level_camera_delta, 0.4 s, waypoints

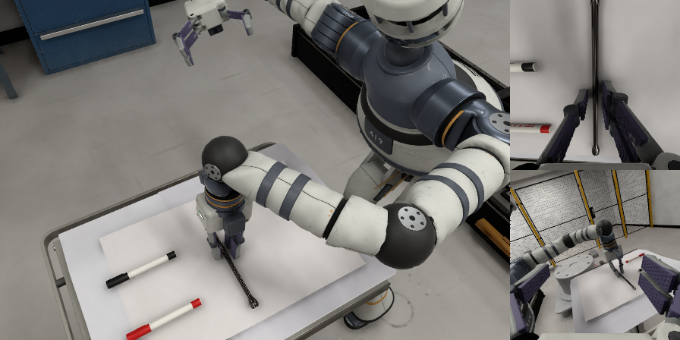R -74 465 754, 23 7 -97, -93 31 -20, 120. L -61 700 445, -6 100 -3, 88 7 47, 20. Camera 1512, 0 74 67, 100 1 0

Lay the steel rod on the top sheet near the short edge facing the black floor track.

R500500500 L500501499502499496486
